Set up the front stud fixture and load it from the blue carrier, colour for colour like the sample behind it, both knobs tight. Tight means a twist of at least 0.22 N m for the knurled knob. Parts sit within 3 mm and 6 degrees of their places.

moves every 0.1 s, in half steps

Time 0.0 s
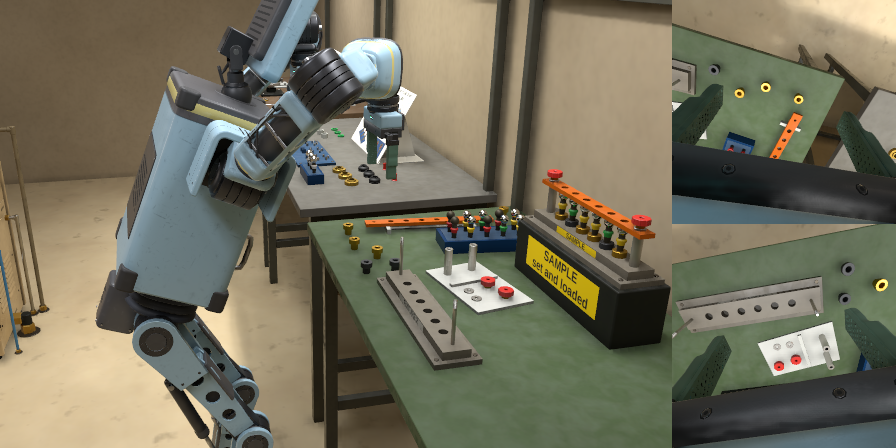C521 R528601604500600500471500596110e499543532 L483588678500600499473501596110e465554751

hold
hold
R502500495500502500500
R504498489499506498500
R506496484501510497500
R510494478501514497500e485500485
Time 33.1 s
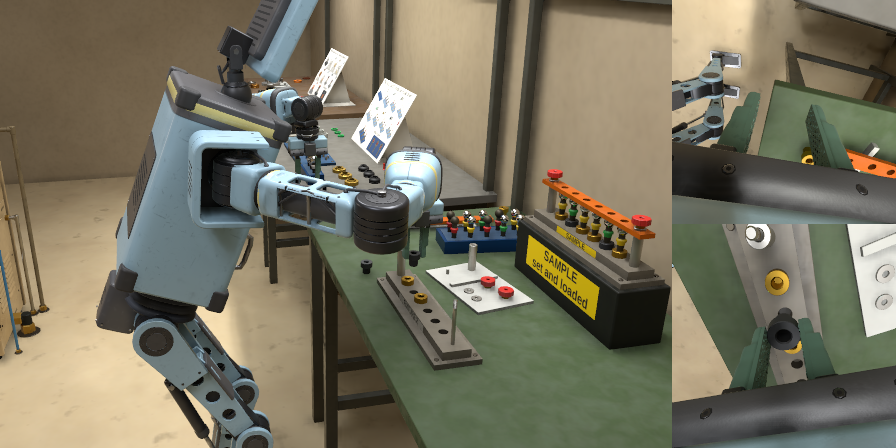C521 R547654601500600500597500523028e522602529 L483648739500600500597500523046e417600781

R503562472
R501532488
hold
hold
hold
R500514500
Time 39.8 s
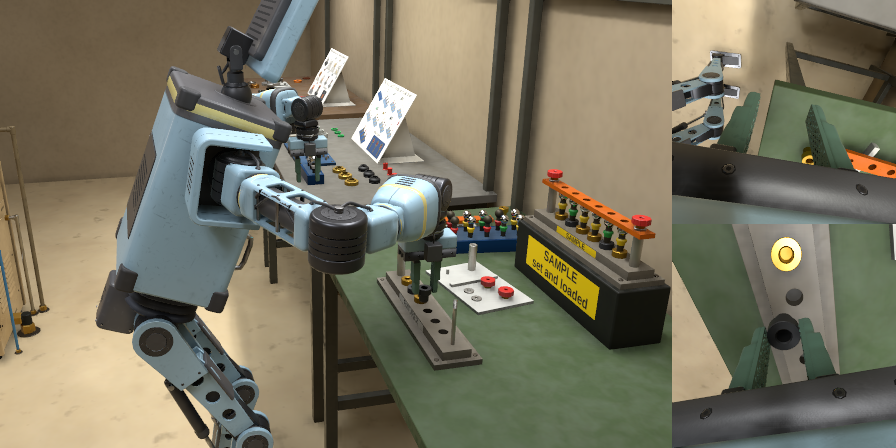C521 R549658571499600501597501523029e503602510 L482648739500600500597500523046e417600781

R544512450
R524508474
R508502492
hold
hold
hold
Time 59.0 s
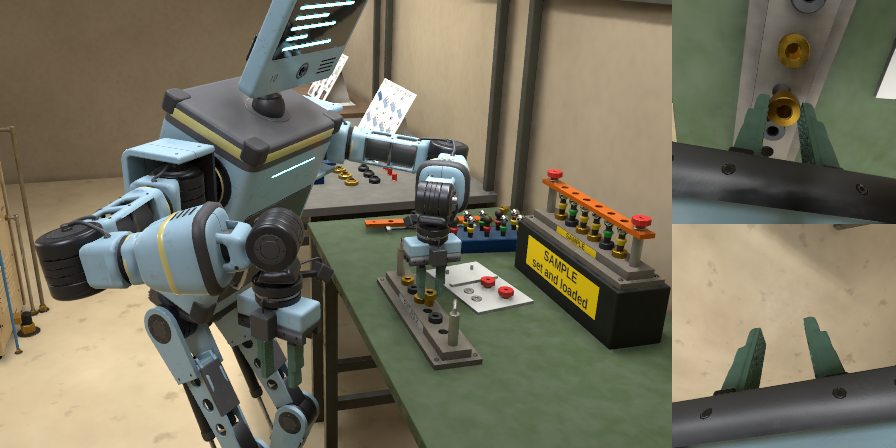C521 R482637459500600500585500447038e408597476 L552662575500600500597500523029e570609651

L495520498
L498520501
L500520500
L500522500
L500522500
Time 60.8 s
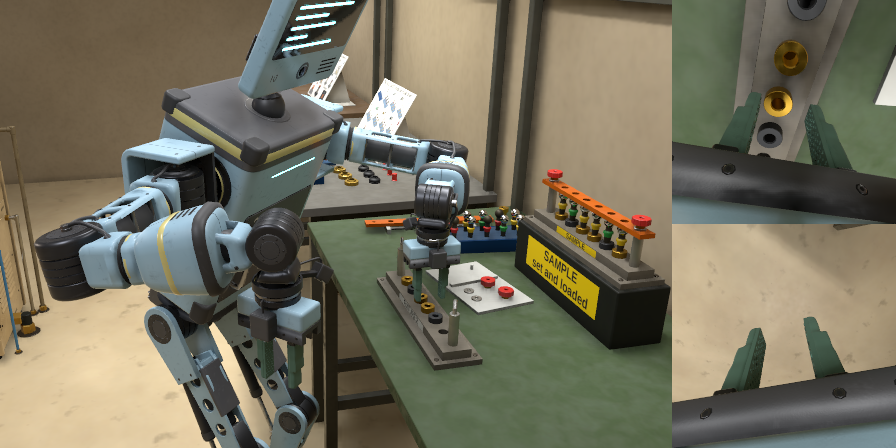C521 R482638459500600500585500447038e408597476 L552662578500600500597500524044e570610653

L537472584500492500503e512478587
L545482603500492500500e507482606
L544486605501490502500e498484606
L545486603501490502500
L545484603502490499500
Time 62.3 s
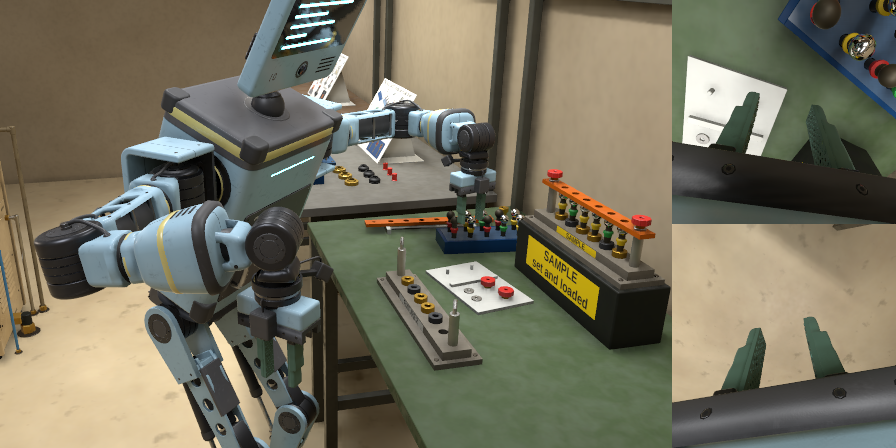C521 R482637459500600500585500447038e408596476 L590650661500600500588500548047e549599725

L546492604500490500500
L547494602500492500500
L545498603502492499500
L545498603502490499500
L547498602502490499500
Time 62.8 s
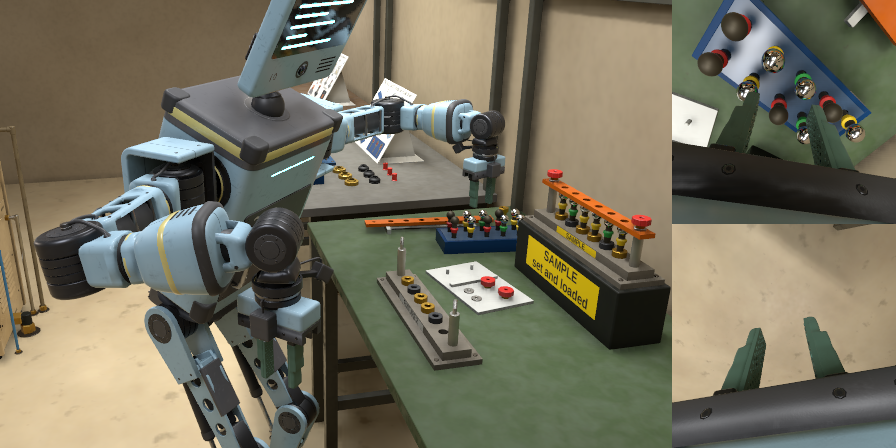C521 R482637459500600500585500447038e408596476 L603649689500600500583500556047e540598733

L545502603500490500500
L546510604500490500500
L545520603502490499500
L545532598502490499500
L544542594502490499500
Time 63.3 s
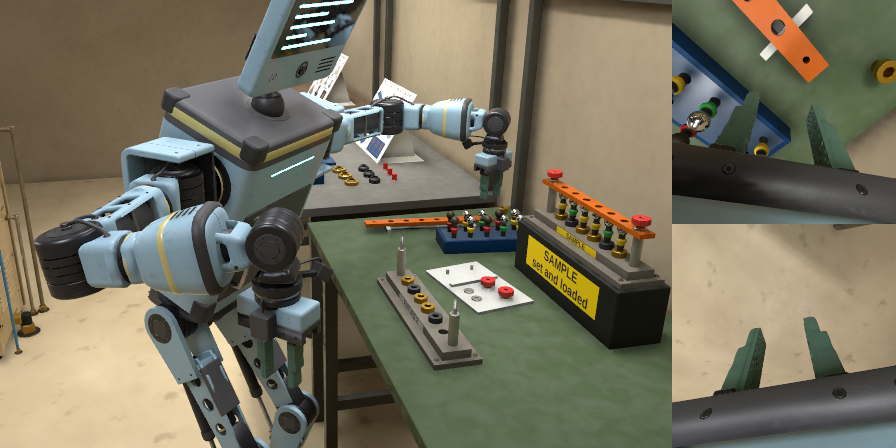C521 R482637459500600500585500447038e408596476 L615654716499600499577501563047e539599734

L542548591502492499500
L541550589501492497500
L536544576501492497500e537510471
L528534560502494499500
L518516531
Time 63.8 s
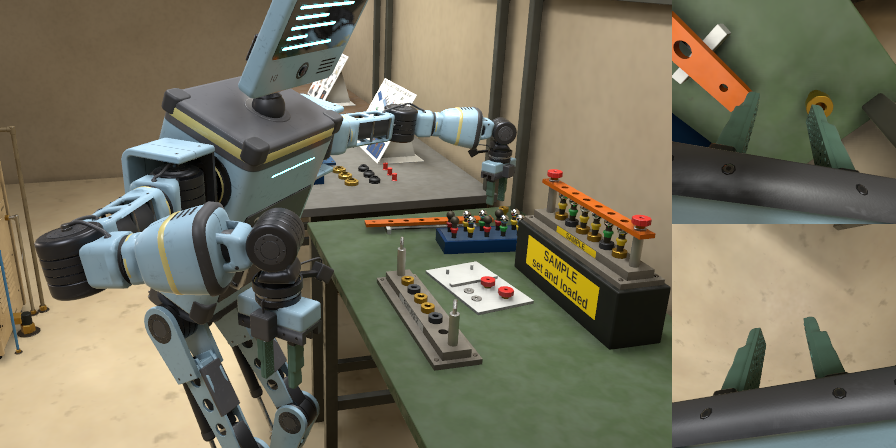C521 R482637459500600500585500447038e408597476 L624665737499600500573501568047e547602726

hold
hold
hold
L514506507506498493500
L527514517512500488500
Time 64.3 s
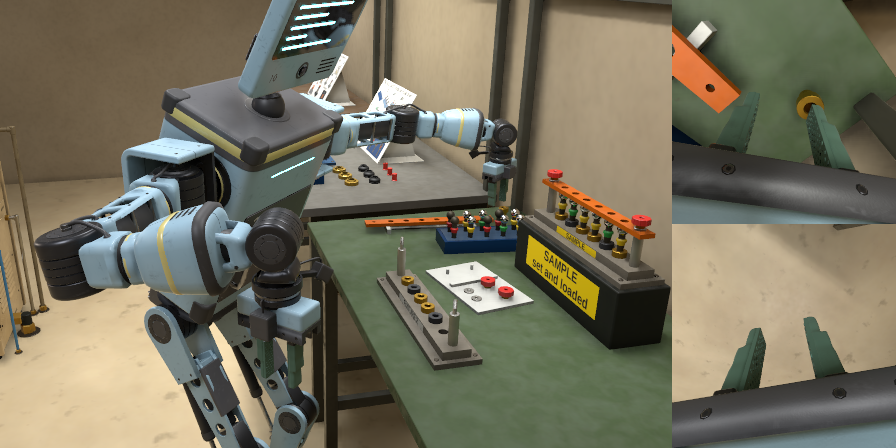C521 R482637459500600500585500447038e408597476 L625666738502600502573498569047e548602725

L535518520515500485500
L537520521514500483500
L525526517510500487500
L510532509
L503522501502500499500
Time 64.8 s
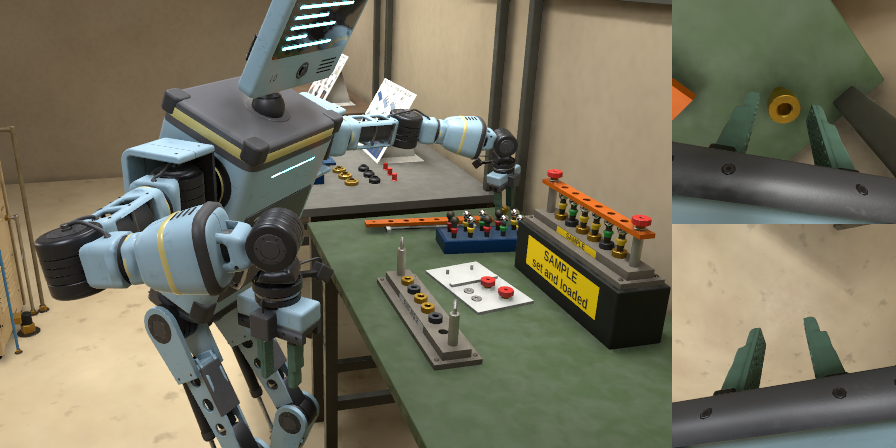C521 R482637459500600500585500447038e408597476 L632673742512599511572483568047e550605723

L502508499502500499500
hold
L498498501500500500460
L498500501500500500460
L500500500500500500460
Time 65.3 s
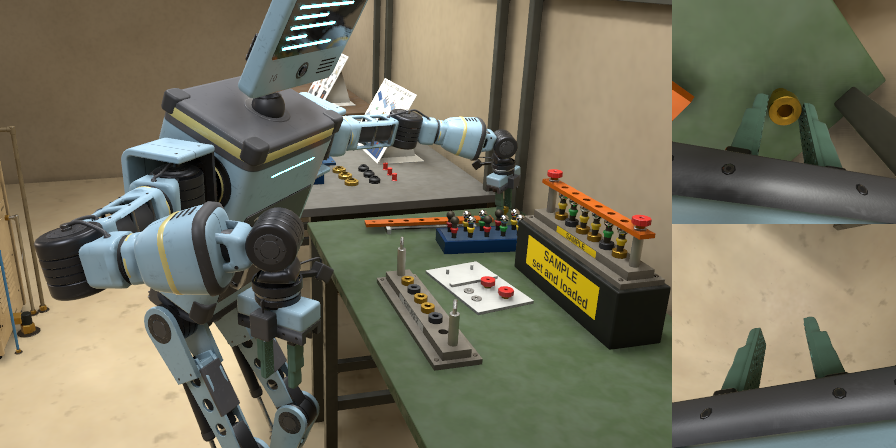C521 R482637459500600500585500447038e408597476 L632674742513598512572482567031e550605723

hold
hold
hold
L497486497498500501500
L492474491495500504500
L480470480490500511500
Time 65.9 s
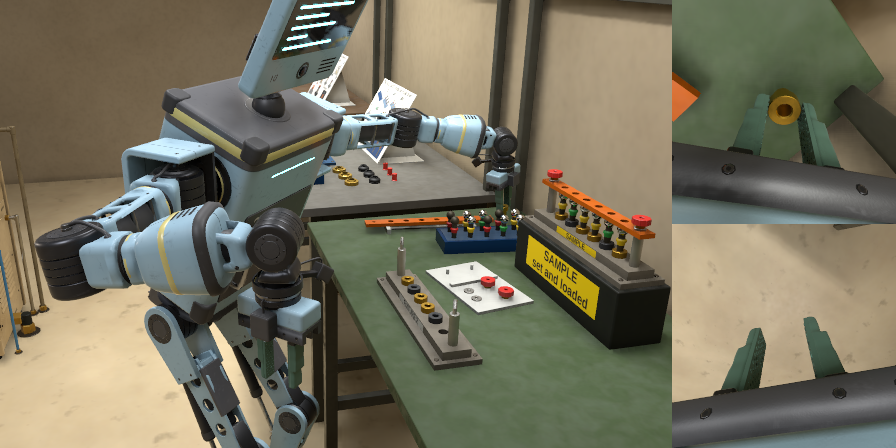C521 R482637459500600500585500447038e408597476 L632671741511599511572485568030e550604724

L470474472485500515500
L474480474485500515500
L478482479490500511500
L482472469494502507500
L481458456499504503500
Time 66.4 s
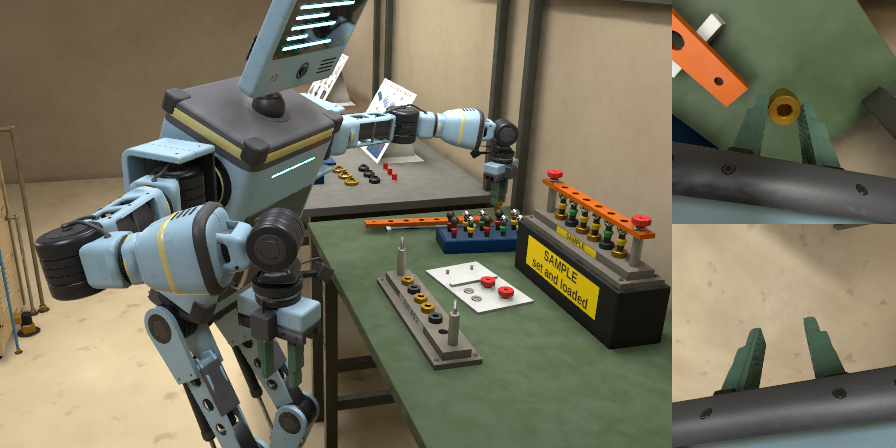C521 R482637459500600500585500447038e408597476 L625664734500600500573500568030e548602726

L476448434498506501500
L470444421498508501500
L469442413500508500500
L467446410500508500500
L466456408499508503500
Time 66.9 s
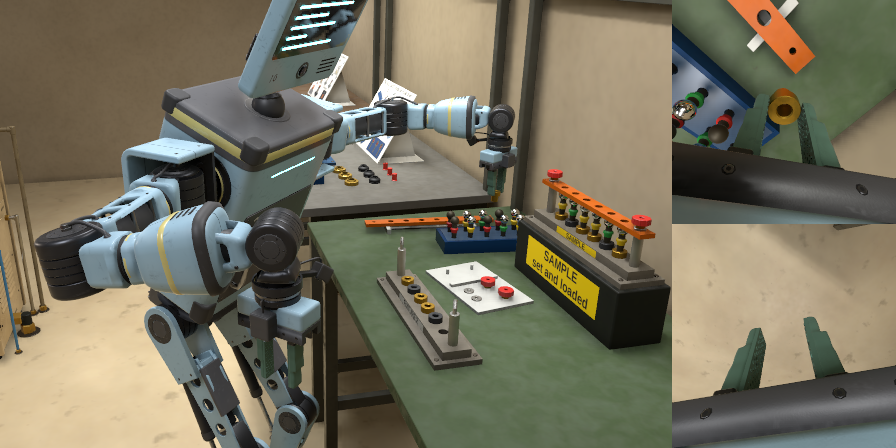C521 R482637459500600500585500447038e408597476 L618651716501600501577499563030e541599732

L466464403499508503500
L465478400498508501500
L463490396498508501500e512494493
L461498397498508501500
L464498398500508500500
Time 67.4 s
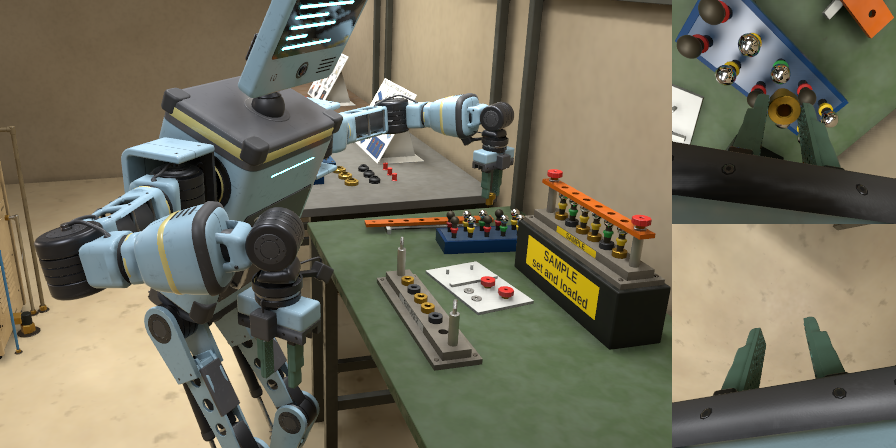C521 R482637459500600500585500447038e408596476 L607644687500600500582499557030e543598730

L464502398500508500500
L464504398498508501500
L463508396498508501500
L462508399498508501500
L462508399500508500500e539500455
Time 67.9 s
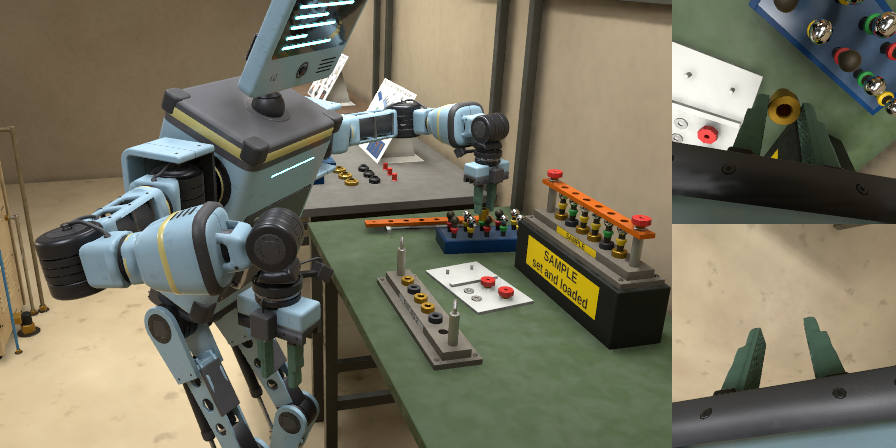C521 R482637459500600500585500447038e408596476 L597645659500600500586500551030e551599722

L464510398500508500500e542498447
L465510400500508500500
L463512401499510503500
L464510398498508501500
L464510398500508500500
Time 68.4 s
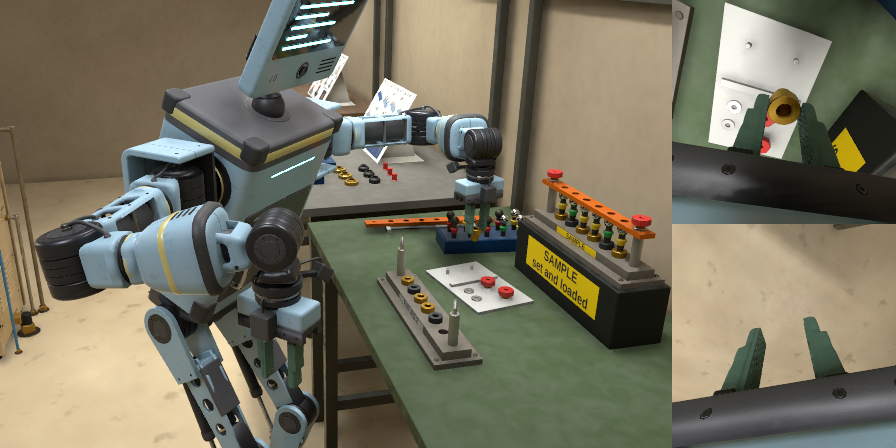C521 R482637459500600500585500447038e408597476 L587648632500600500590500544030e563601705

L462510399500508500500e535504419
L463510401498508501500e529500417
L465510400497508499500
L463512401500508500500
L463510401500508500500
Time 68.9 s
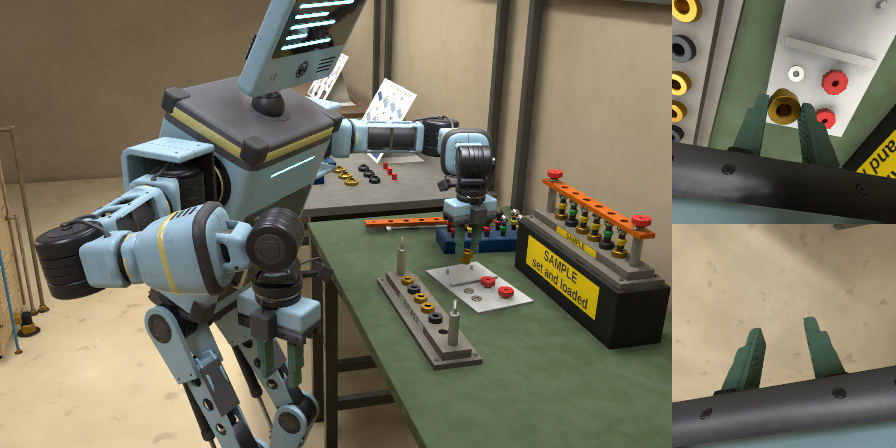C521 R482638459500600500585500447038e408596476 L577651607500600500593500538030e570602681

L465510400500508500500
L464510398499508498500e504502400
L463510401499508498500e498498400
L463508401498508501500e490502402
L464510398498508501500e483504401
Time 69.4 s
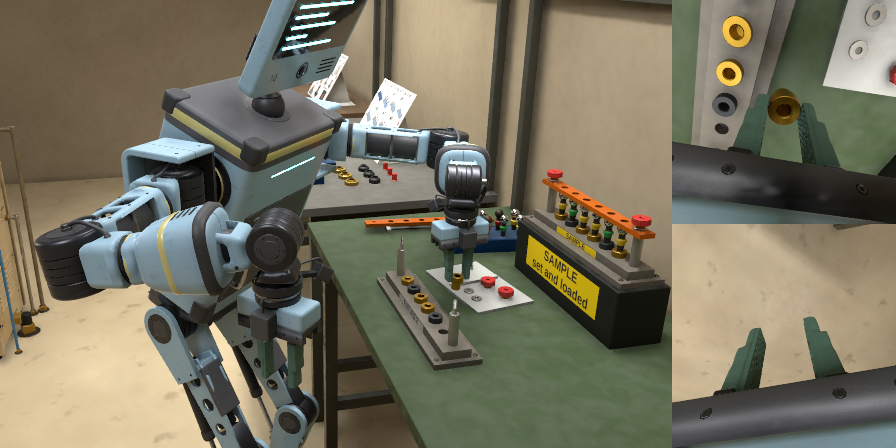C521 R482637459500600500585500447038e408596476 L566654577500600501595500530030e571603654

L464512398497508499500e477504397
L466514402499508498500e471506404
L471514419499508498500e470506421
L478518440500506500500e474508441
L489512470e487504475
